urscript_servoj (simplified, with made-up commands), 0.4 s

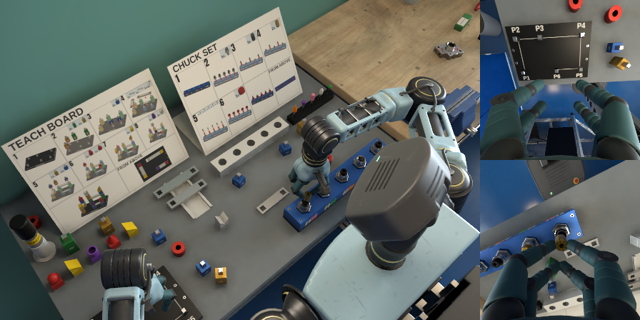R joints 81 51 -78 135 89 -97 16, 331 -132 126, 1 1 -100, 39 92 2, 12, tips 18 -12 130, 19 17 131, -19 5 130, -19 -6 130. L joints 85 100 -68 134 -77 101 -58, 308 362 190, 0 0 -100, -6 -100 0, 44, tips 19 30 131, 19 -30 131, -19 -29 131, -19 30 131. Torso joints 725. Base. Camera -24 393 1119, 44 -37 -82, -64 -77 0
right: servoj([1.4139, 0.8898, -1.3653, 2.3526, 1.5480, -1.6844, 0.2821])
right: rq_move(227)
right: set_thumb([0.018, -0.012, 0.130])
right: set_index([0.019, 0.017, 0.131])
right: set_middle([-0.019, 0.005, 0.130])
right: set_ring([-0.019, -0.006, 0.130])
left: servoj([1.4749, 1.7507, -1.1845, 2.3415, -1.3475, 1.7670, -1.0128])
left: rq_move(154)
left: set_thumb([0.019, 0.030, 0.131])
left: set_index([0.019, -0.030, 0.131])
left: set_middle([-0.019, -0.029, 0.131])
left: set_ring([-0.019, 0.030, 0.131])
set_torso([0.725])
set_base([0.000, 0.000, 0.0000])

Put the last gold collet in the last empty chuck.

right: servoj([1.3760, 1.3407, -1.3128, 2.4098, 1.5876, -1.6435, -0.1036])
right: rq_move(255)
right: set_thumb([0.018, -0.003, 0.127])
right: set_index([0.019, 0.001, 0.125])
right: set_middle([-0.019, -0.009, 0.123])
right: set_ring([-0.019, 0.009, 0.123])
left: servoj([1.4748, 1.7480, -1.1839, 2.3410, -1.3488, 1.7692, -1.0109])
left: set_thumb([0.019, 0.031, 0.131])
left: set_index([0.019, -0.031, 0.131])
left: set_middle([-0.019, -0.030, 0.131])
left: set_ring([-0.019, 0.029, 0.131])
set_base([0.000, 0.000, -0.0001])
